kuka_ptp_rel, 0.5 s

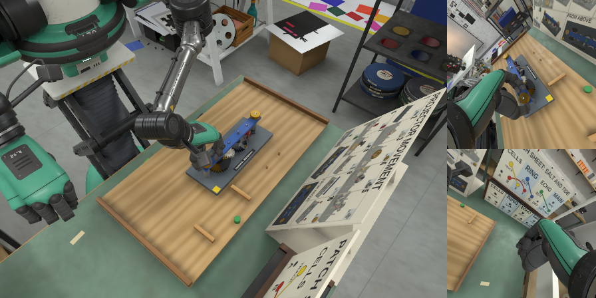R joints 93 66 -67 107 -108 82 -141, 532 -280 263, 0 0 -100, 100 0 0, 0, tips 21 44 80, 17 48 124, 6 44 75, -10 40 66, -22 38 59. L joints 95 -3 -98 55 76 -115 147, 534 15 98, 0 -1 -100, 3 -100 1, 35, tips 15 -22 124, 24 -71 125, 7 -72 125, -10 -41 66, -21 -39 60. Torso joints 276. Base. Camera 875 -282 724, -43 44 -79, 71 70 1

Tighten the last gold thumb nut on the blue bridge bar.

R: PTP_REL {A1 -0.06, A2 -0.04, A3 -0.05, A4 -0.07, A5 -0.04, A6 -0.06, A7 -0.01}
L: PTP_REL {A1 2.15, A2 -10.02, A3 -12.45, A4 -21.56, A5 19.51, A6 -0.23, A7 8.83}
L: GRIP(34.9)
